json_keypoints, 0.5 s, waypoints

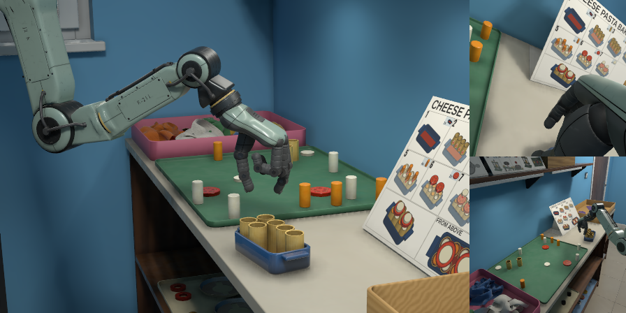R 334 -441 108, 0 2 -100, 57 -82 -2, 22, tips 19 27 149, 20 85 150, 8 52 89, -13 48 79. Base. Camera -686 -1455 501, 66 71 -23, 73 -68 -2
{"arm": {"points": [334.1, -443.3, 228.0, 321.6, -423.7, 108.4, 345.6, -458.5, 107.6], "thumb": [19.1, 27.2, 148.9], "index": [20.1, 85.0, 150.4], "middle": [8.3, 52.2, 89.0], "ring": [-13.3, 48.5, 79.3]}, "base": [0.0, 0.0, 0.000]}

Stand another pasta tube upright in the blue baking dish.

{"arm": {"points": [488.9, -318.2, 229.5, 472.9, -302.6, 109.7, 503.9, -331.1, 109.3], "thumb": [19.2, 27.2, 148.9], "index": [19.9, 84.8, 150.4], "middle": [7.8, 52.4, 89.0], "ring": [-13.3, 48.5, 79.4]}}
